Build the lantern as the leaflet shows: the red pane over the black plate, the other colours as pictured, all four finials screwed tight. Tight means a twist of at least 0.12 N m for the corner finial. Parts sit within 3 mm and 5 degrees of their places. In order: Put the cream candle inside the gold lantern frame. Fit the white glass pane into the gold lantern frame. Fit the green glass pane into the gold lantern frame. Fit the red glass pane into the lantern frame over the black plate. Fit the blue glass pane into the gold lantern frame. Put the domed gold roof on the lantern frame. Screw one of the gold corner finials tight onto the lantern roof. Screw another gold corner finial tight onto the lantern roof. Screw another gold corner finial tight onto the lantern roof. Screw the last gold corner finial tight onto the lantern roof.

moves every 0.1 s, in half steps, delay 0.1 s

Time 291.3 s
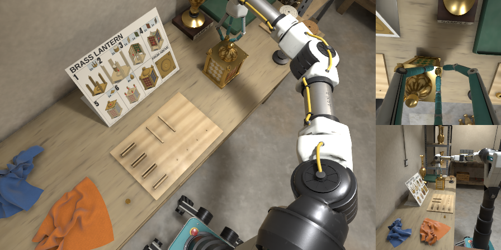C567 R563714444499600500585501553028t500480700i518511700m482510700e601638359

R500498496500354500500
R500498496502354501500
R500496496502352501500
R501496494502352501500e492494503
R500496496502354501500
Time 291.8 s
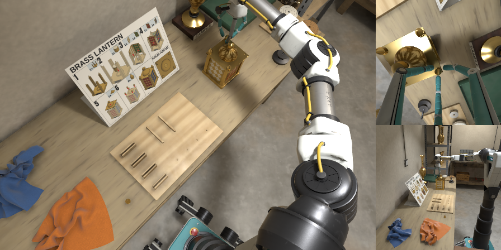C567 R563715444499600500493500600028t500480700i518511700m482510700e602637359

R502496496502354501500
R502496496503354499500
R503496495501354498500
R501496494501354498500
R500496496500354500500
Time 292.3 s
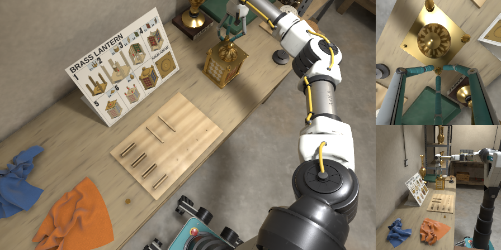C567 R563715444500600500409500542028t500480700i518511700m482510700e602636359

R500496496502352501500e492496503
R500496496502352501500
R500494496502352501500
R500496496502356501500t500502500i499499500m501499500
R500496496500386500500t500505500i495497500m505498500
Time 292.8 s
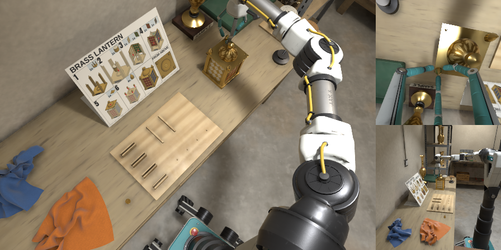C567 R563714444499600500420499440027t500480700i518511700m483510700e602635359

R500496496501428498500t500505500m505498500
R501496494t500505500i495497500m505497500
Rt500505500i495497500m504497500
R501496494502498501500t500501500i499499500m505497500
Rt500505498i494496497m506497497
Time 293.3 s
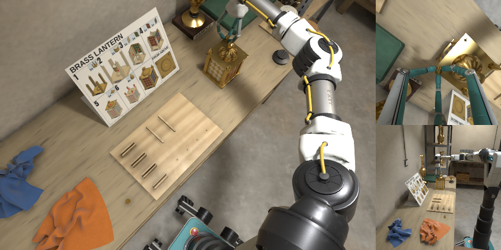C567 R563714444500600500443500418016t500486700i513508701m488507700e602635359

Rt500510496i488493495m512493495
Rt500513495i484491493m515491493
R502496496500514500500t500516494i480488491m520488491
R500496496500552500500t500523491i472483486m528483486
R500496496500594500500t500523490i471482485m529482485
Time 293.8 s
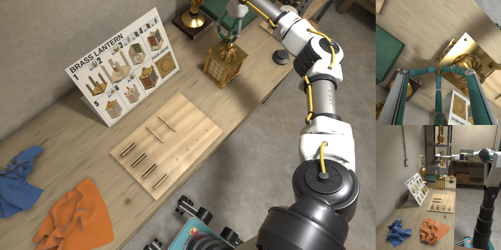C567 R563715444500600500436500423013t500487699i511508699m490507699e602635359

R500496496500622500500t500524490i471481485m529481485e485502504
R500496496500634500500i470481484
R500494496499636502500t500525490i469480484m529480484
R500496496499636502500
R501496494499636502500
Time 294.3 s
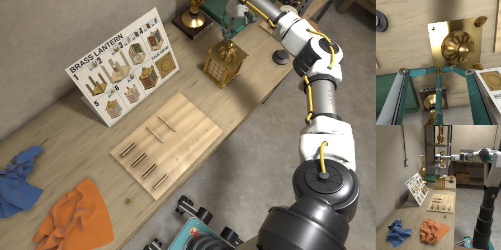C567 R563715444499600500400499506012t500488699i511507699m490507699e602635359

R500496496498636499500
R500494496498636499500
R498494495498624499500
R498494495500584500500e491500500
Rm529479484
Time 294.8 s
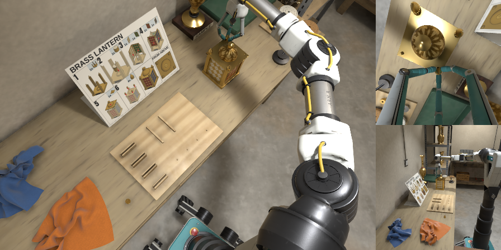C567 R564715444500600499444500583012t500487699i511507699m490507699e601637359

hold
hold
hold
R500494496500500500500
R500494496500514500500
R500496496500536500500
